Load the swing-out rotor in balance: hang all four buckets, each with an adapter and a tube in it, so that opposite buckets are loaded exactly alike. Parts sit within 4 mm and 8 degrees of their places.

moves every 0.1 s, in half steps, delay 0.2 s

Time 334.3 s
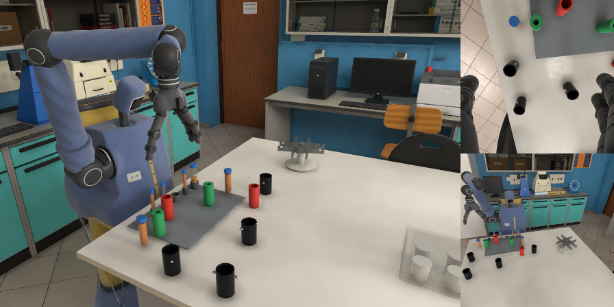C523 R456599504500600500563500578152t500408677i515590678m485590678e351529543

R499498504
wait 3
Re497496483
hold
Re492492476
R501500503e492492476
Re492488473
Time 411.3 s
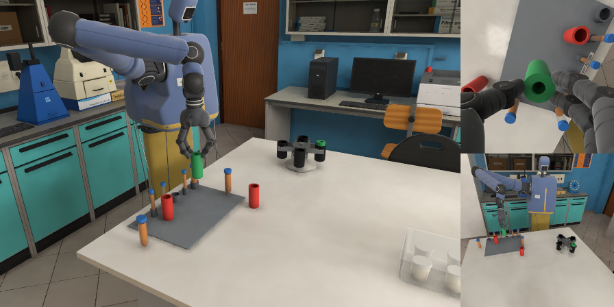C523 R469627564499600499403499524032t500473676i515527678m485527677e368513568

R591482609e600478505
R588488612e601484507
R586492613503500499500e603488511
R584494612e605490515
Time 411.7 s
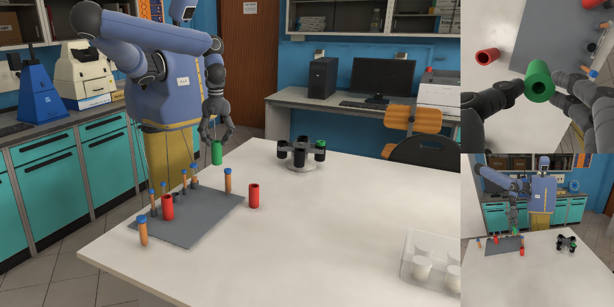C523 R488623586499600499403499524032t500473676i515527678m485527677e389507570

R584496612e609492517
R586498613e613494522
R588500612e616498527
R591502612502500501500e616502535
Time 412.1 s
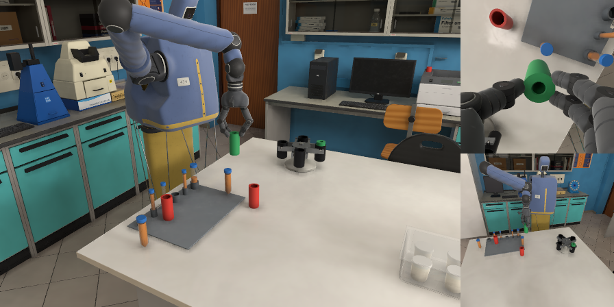C523 R505623608498600500403498524032t500473676i515527678m485527677e412503574

R591502612e617504540
R591500612e615504544
R587500614e612504549
R583504613e609508554
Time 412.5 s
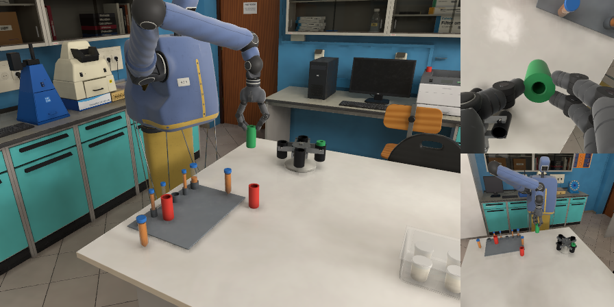C523 R524624631497600500403497524032t500473676i515527678m485527677e438502584

R584510612e606514557
R585512607e606518561
R585516607e604522565
R581518605e597524567
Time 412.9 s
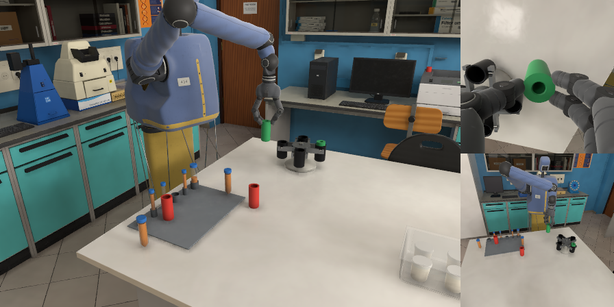C523 R542625654497600500403497524032t500473676i515527678m485527677e462504597

R570524590e584526561
R554526570e564528548
R534526542e540526527
R515524520
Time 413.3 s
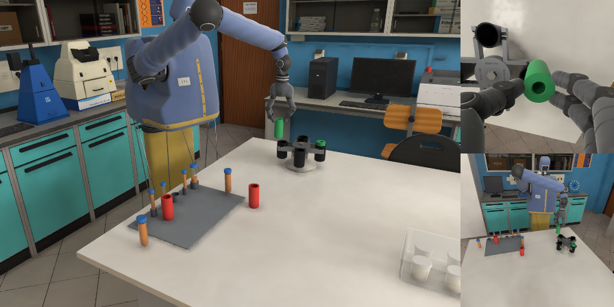C523 R557630674497600500403497524032t500473676i515527678m485527677e480508611

R502512504
hold
hold
hold
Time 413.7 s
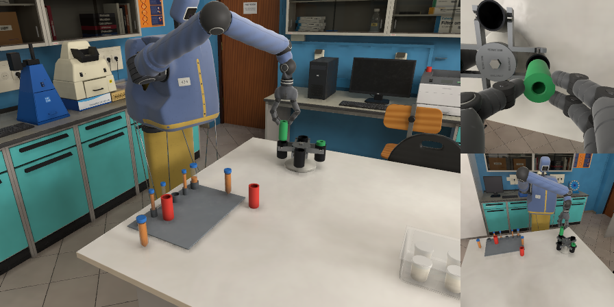C523 R561634677497600500403497524032t500473676i515527678m485527677e483511613

hold
R501498503
hold
R499500502
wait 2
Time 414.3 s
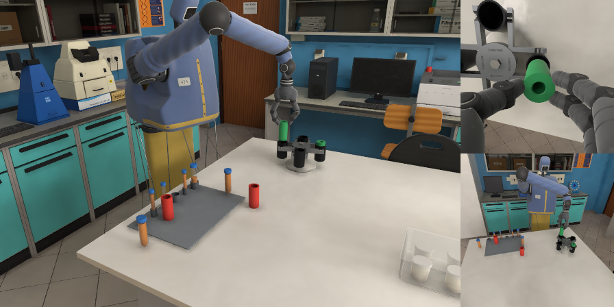C523 R561634677498600501403498524032t500473676i515527678m485527677e482511612

hold
R498502503
R498510503499500497500
R498518503
R498524503498500499500
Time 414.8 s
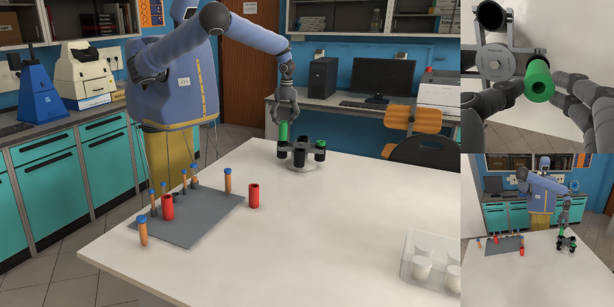C523 R560635677498600501403498524032t500473676i515527678m485527677e482512612

R499534504
R501544506
R502548504
R499548504
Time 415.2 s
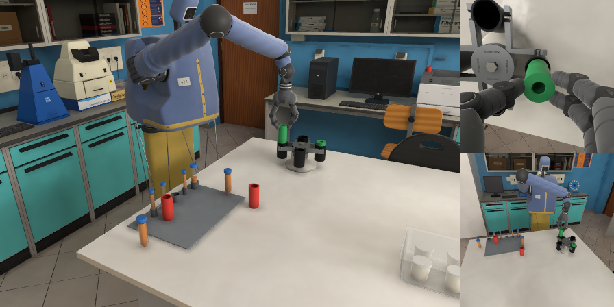C523 R560642677499600500403499524032t500473676i515527678m485527677e485516611

R501546503
R499542502e513526499
R499534502
R499522504
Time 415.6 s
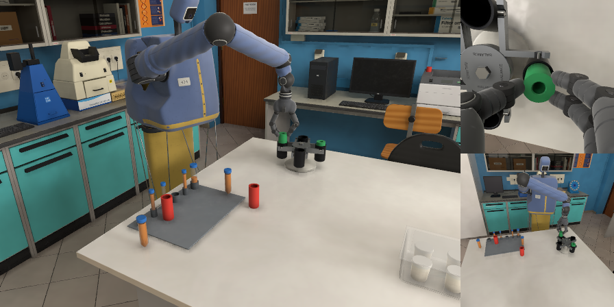C523 R560652677499600500403499524032t500473676i515527678m485527677e488523611

R499510504
hold
hold
R501500503
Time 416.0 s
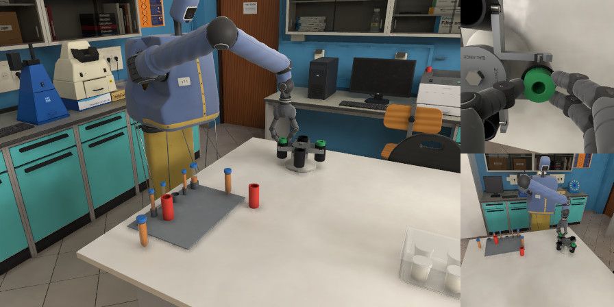C523 R560657678499600500403499524032t500473676i515527678m485527677e489525611

R501504503t500517494i500485495m500486496
Rt500506499i500495499m500495499
Rt500499500i500501500m500501500
Rt500498500i500502500m500502500
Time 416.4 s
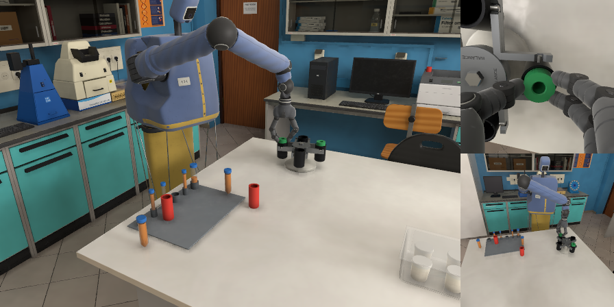C523 R560657677499600500403499524032t500472676i515527678m485527677e489525611

Rt500497500i500503500m500503500
Rt500496500i500504500m500504500
Rt500491500i500510500m500511500
hold
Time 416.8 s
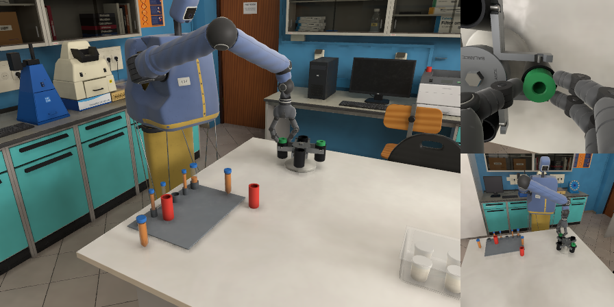C523 R560657678499600500403499524039t500469676i515531678m485530677e489525611

R498498503t500494500i500506500m500506500
hold
R499496502
R499484502
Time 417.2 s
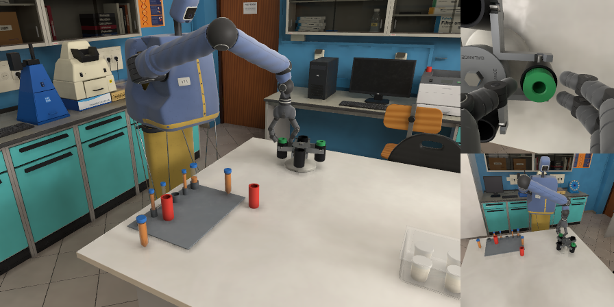C523 R560657678499600500403499524055t500461676i515539678m485539678e489525611

R498470499
R488458478
R476454450t500495500i500504500m500505500
R463462415t500494500i500505500
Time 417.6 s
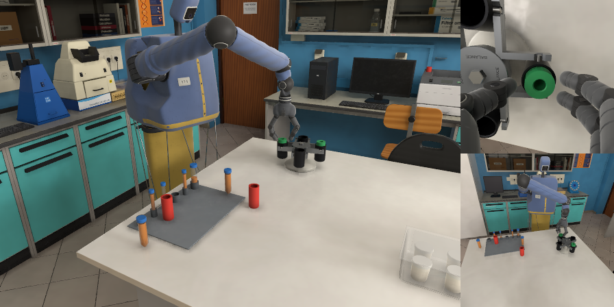C523 R559653676499600500403499524055t500461676i515539678m485539678e486522610

R455478388e422480433
R454490375e416486432
R454496375e416494434
R454500378e420500437
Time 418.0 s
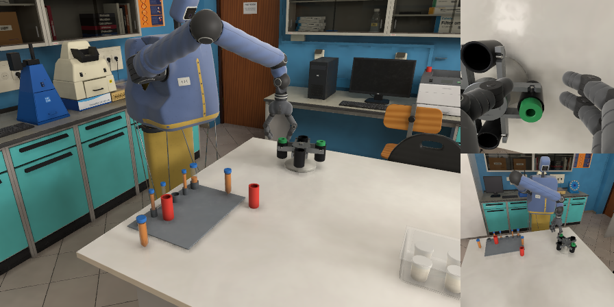C523 R551647654499600500403499524065t500455676i515543678m485543678e470517597

R459500378e422502443
R457500377e422502448
R453502377e420504451
R450502377e419504455
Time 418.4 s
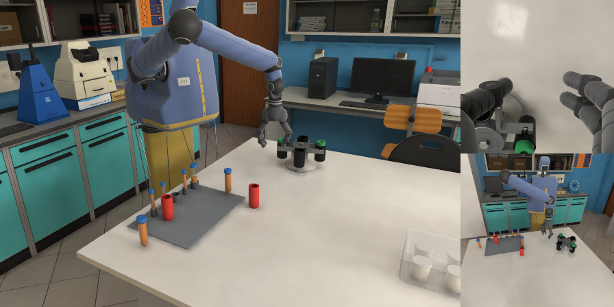C523 R542648628499600500403499524066t500455676i515544678m485543678e453517584

R449508379e424508459
R450512380498500499500e429512462
R453516380e434514465
R455518383e442518471
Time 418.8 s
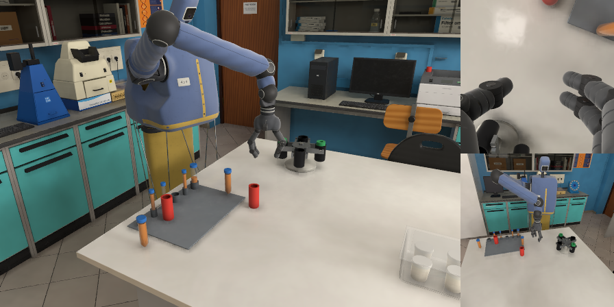C523 R532650601500600501403499524066t500455676i515544678m485543678e436518575

R460520391e450520474
R465524409e461522479
R472526431
R482524459
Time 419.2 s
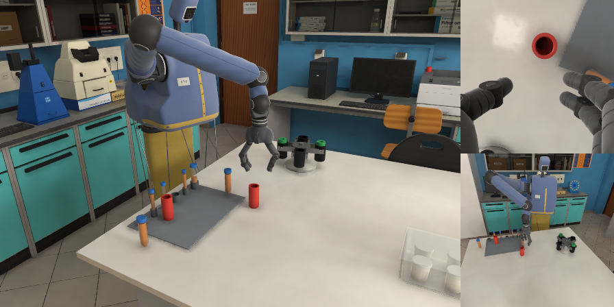C523 R523655578500600501403500524066t500455676i515544678m485543678e425521570

R489518481
R495510497
R501502503
hold
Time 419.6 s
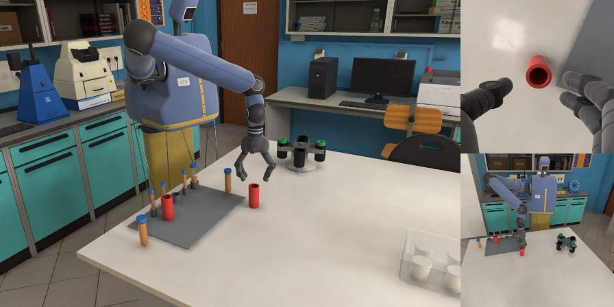C523 R520659572500600500403500524066t500455676i515544678m485543678e423524568

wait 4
R499496504
hold
hold
hold
R502512501e499530490
R500526500e498552482
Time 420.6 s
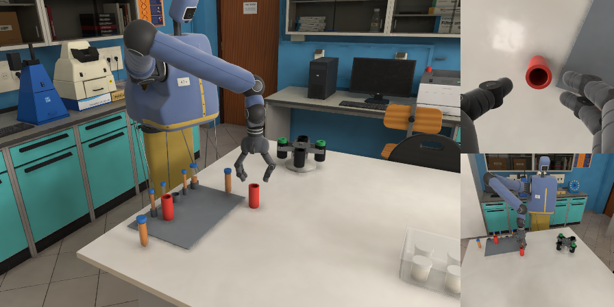C523 R520659572500600500403500524066t500455676i515544678m485543678e423524568

R497536501e501552484
R502530501t500504500i500496500m500496500
R502524504t500503500i500498500m500498500
R501514506t500510499i500492499m500493499
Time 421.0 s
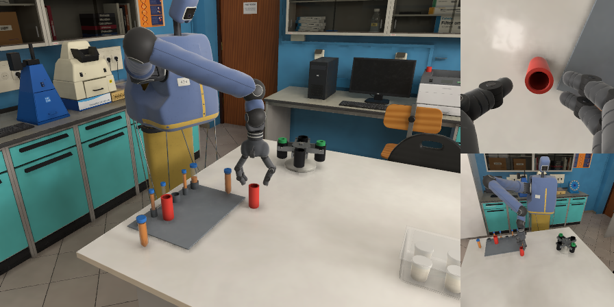C523 R520665571500600500403500524066t500455676i515544678m485543678e423532565

R499506504t500506500i500494500m500494500
Rt500511501i500489501m500489501
Rt500510501i500489501m500489501
Rt500511500i500488500m500489500
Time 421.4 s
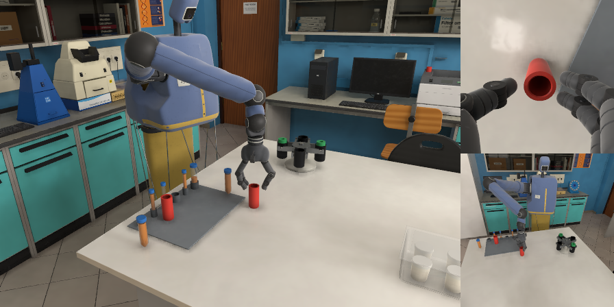C523 R521668572500600500403500524051t500463676i515537678m485537677e423533565

Rt500506499i500495499m500495499
Rt500513495i500489496m500491497
Rt500522491i500482494m500484495
R501494503t500524490i500481493m500483494
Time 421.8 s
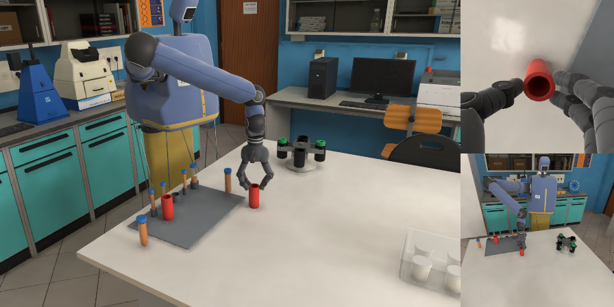C523 R520668571500600500403500524035t500471677i515529679m485528678e423533565

R501482503t500524491i500479493m500482494
R503468507t500521493i500481494m500484495
R517454533t500516495i500485496m500488497
R533446563t500517494i500484495m500487496
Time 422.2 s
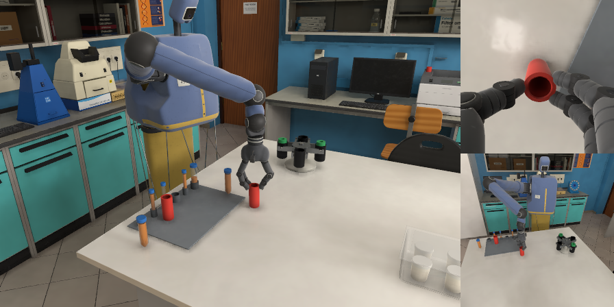C523 R521666571500600500403500524032t500473675i515529678m485527677e423532565

R550440591t500520493i500482495m500485496
R560438608t500522492i500480494m500483495e565468532
R563440614t500523491i500479493m500482494e574466537
R565444616502500501500e574472540
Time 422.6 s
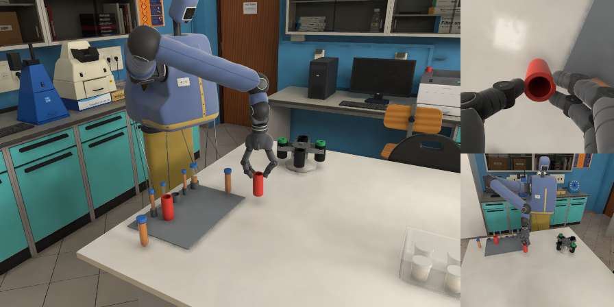C523 R528656585500600500403500524032t500473676i515529678m485527677e431525570

R564450613e575480543
R565450611502500501500
R562454612
R560458612
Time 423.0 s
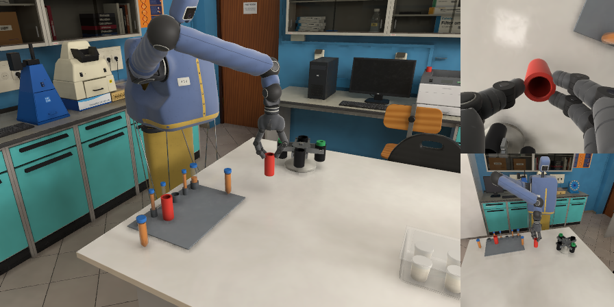C523 R541645608499600500403499524032t500473676i515528678m485527677e447519580

R559460617e578484557
R560460619e579482562
R563462622e582486567
R566464621502500501500e582492572
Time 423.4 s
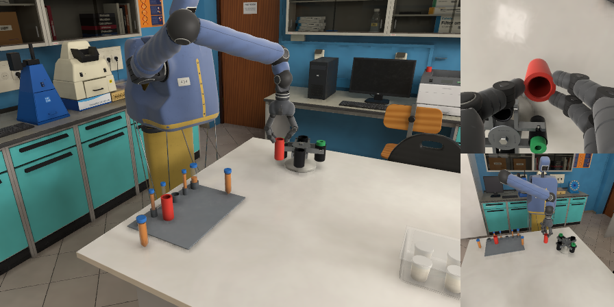C523 R554636632499600500403499524032t500473676i515528678m485526677e463515592

R567468619e579470591
R567470619e576464602
R567474622e574478598
R566480624
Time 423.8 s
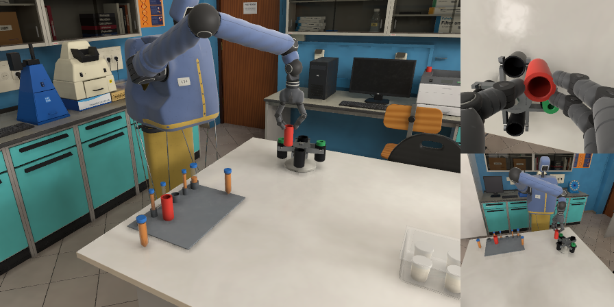C523 R568630656498600500403498524032t500473676i515528678m485526677e479508610

R567492622
R565504616500498500500
R555520597
R544530575
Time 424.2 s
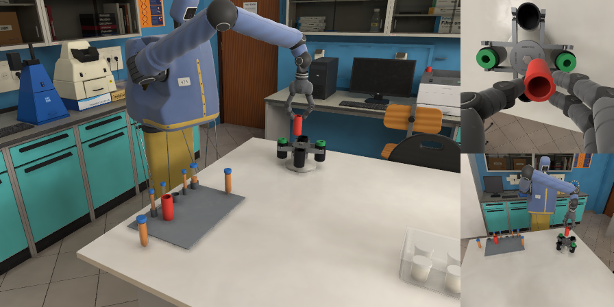C523 R582627681497600501403497524032t500473676i515528678m485526677e494510630

R526530544
R508524520
R499510504
hold
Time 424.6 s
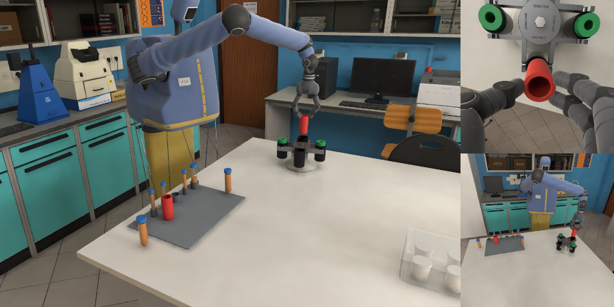C523 R590633695497600500403497523032t500473676i515528678m485526677e502515640

hold
R496498502
hold
hold
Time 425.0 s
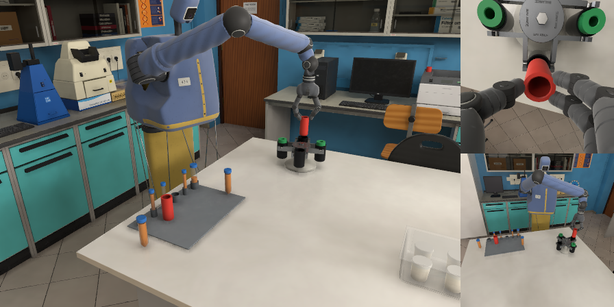C523 R590634695497600500403497523032t500473676i515528678m485526677e502516639

R496498499
hold
R496498499
hold
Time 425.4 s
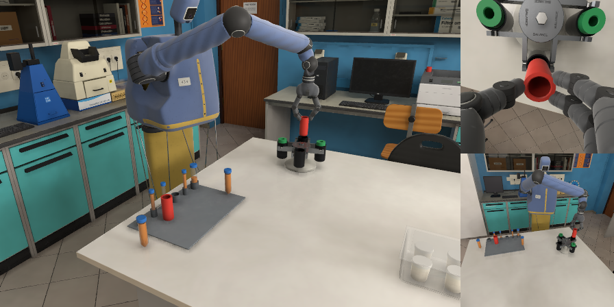C523 R590634695498600500403497523032t500473676i515528678m485526677e502516639

hold
hold
R497502501
R496510502501500498500
R496518502
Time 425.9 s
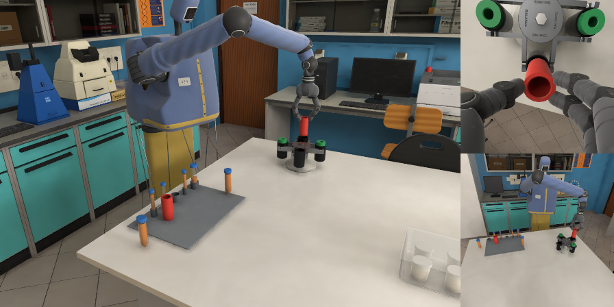C523 R589635695498600500403497523032t500473676i515528678m485526677e502516639

R497524501
R497534501
R499542502e511524498
R496548502
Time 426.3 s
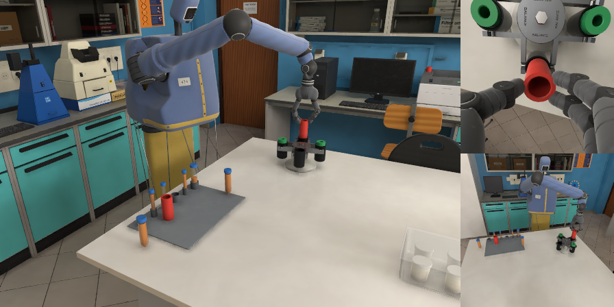C523 R589640695498600501403498523032t500473676i515528678m485526677e503519637

R496550502
R496548502
R498540499
R498532499
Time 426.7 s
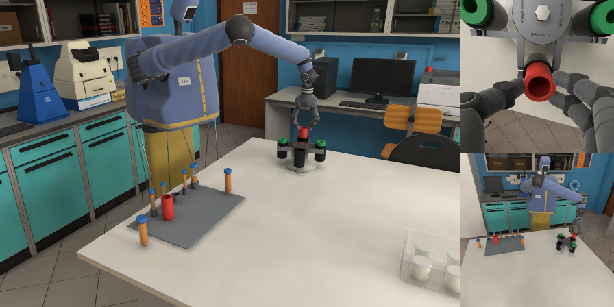C523 R589651695498600501403498523032t500473676i515528678m485526677e505525637

R497522501t500518494i500484495m500487496
R496512502t500516495i500485496m500489497
hold
hold
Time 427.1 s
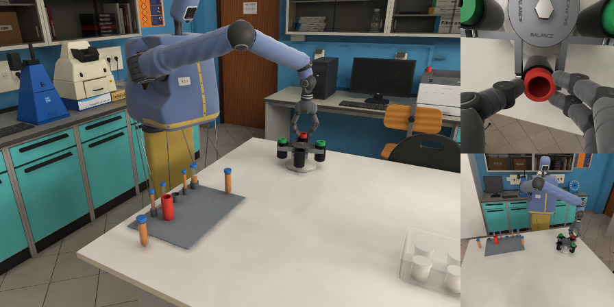C523 R589657695498600501403498523032t500473676i515528678m485527677e507529636

hold
R499496502
hold
R499494502
hold
R499496502
hold
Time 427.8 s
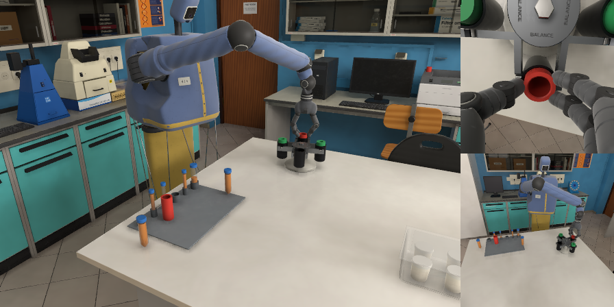C523 R589656695498600501403498523032t500473676i515528678m485527677e507529636

hold
R499500502
R499502502t500512496i500489497m500491498
R499502502t500504499i500496499m500497499
Rt500499500i500501500m500501500
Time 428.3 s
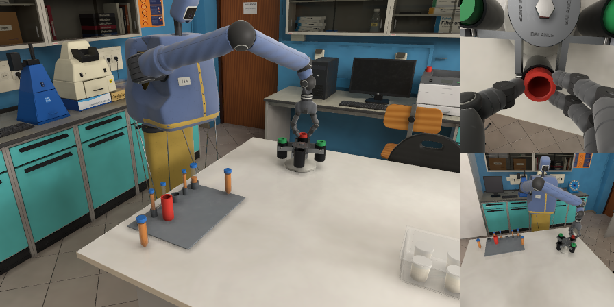C523 R589657695498600501403498523033t500473676i515528678m485527678e507529637

Rt500498500i500502500m500502500
Rt500497500i500504500m500504500
Rt500496500i500505500m500504500
Rt500490500i500510500m500511500
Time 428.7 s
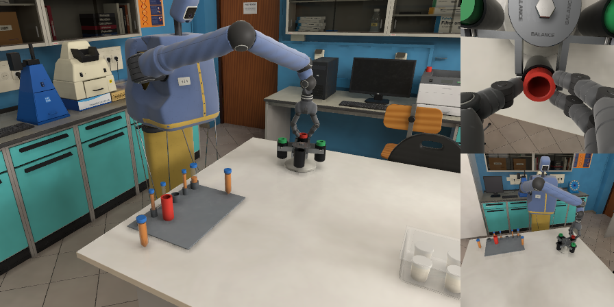C523 R589657695498600501403498523037t500470676i515530678m485529678e507529637

Rt500492500i500508500m500508500
Ri500504500
hold
R497494501
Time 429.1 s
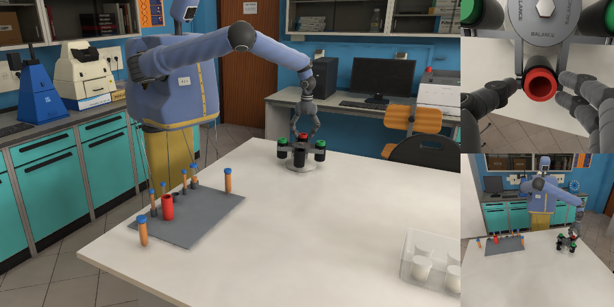C523 R589657695498600501403498523055t500461676i515539678m485538678e507530637

R499482502
R494468498
R475456473498496499500
R451450443498492499500t500495500i500504500m500505500
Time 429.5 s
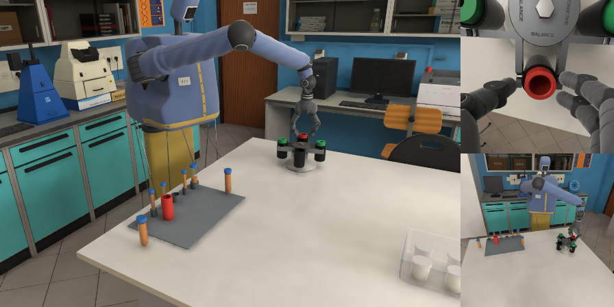C523 R589654695498600501403498523055t500461676i515539678m485538678e506528636

R427456415500488500500t500494500i500506500m500506500e434454419
R410466401502486501500i500505500e420458408
R399476396502484501500e411464402
R396480397502482501500e406468403
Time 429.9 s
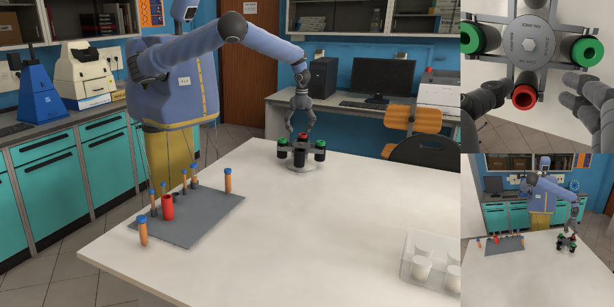C523 R576646679499600500401499516065t500456676i515543678m485543678e493518621

R397484399499482502500
R397488402499480502500
R395492401501480503500
R397494399501478503500e395480427
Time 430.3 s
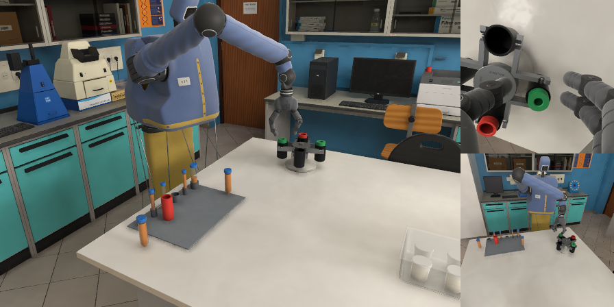C523 R555643658500600500400500502066t500455676i515544678m485544678e472511602

R397494402499478502500e394478439
R398494408499478502500e394482443
R397496409499478502500e391490444
R399498410499476502500e389494447
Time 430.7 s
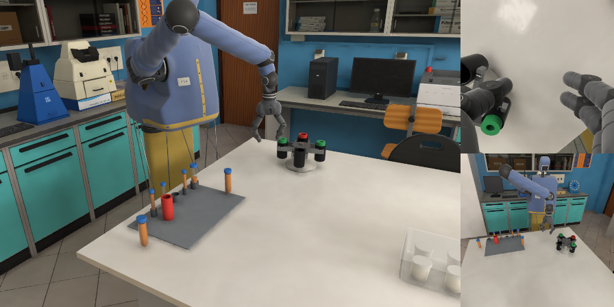C523 R533642636500600500401500486066t500455676i515544678m485544678e449507587

R397502409499476502500e387498453
R397502409499476502500e384500458
R395502408499476502500e380502463
R397502407499478502500e378504466
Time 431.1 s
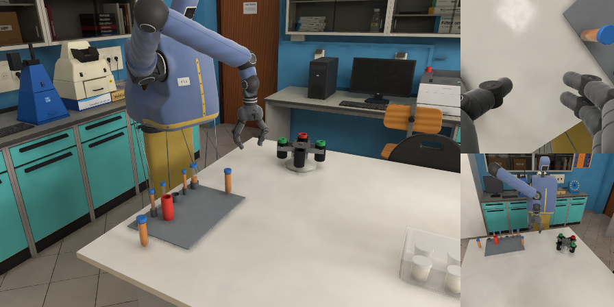C523 R512643617500600500405500469066t500455676i515544678m485544678e424505577

R398504405499478502500e377510471
R399506406499478502500e379514476
R397510409499478502500e381518483
R396512411499478502500e382522486
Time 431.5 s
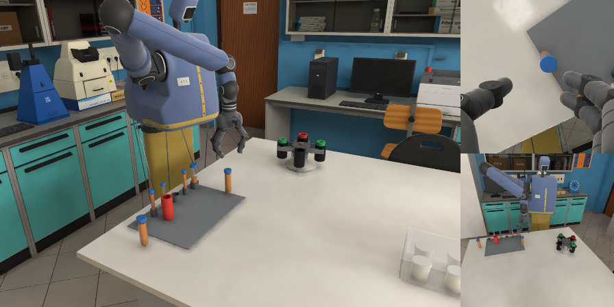C523 R490644596500600500411500454066t500455676i515544678m485544678e397507570

R395514413499480502500e381526490
R396514411499480502500e384528494
R397512407497482501500e386530501
R399510403497482501500e391530504
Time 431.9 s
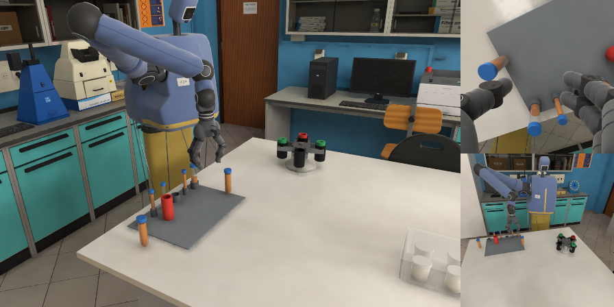C523 R468647577500600501419501441066t500455676i515544678m485544678e372511568

R399514406497484501500e400534505
R402520413499486502500e409542506
R416524424498488503500e415570498
R430526439498490503500e423592492
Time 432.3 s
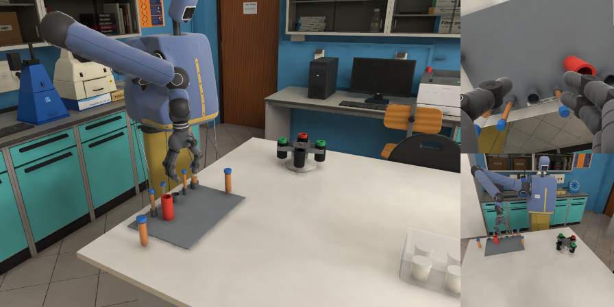C523 R447651557501600501427501431066t500455676i515544678m485544678e349518570

R455522460497494501500e448576492
R477520480497498501500e474548495
R493510496e493524496
Re499512497
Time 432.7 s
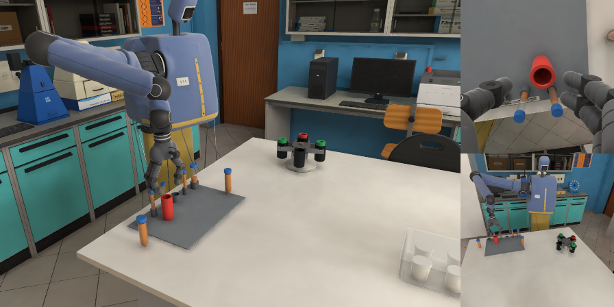C523 R436657547500600500431501428067t500455676i515544678m485544678e337532569

hold
hold
R499512502e499524494
R499526502e497542491
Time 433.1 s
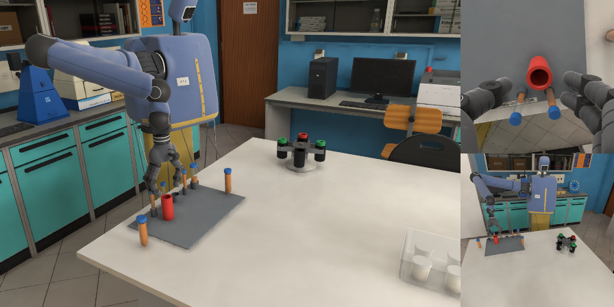C523 R436657547500600500431500428067t500455676i515544678m485544678e337533569

R499534502e499540490
R502530501t500504500i500496500m500496500e503526492
R502522504t500503500i500498500m500498500
R501514506t500510498i500492499m500493499
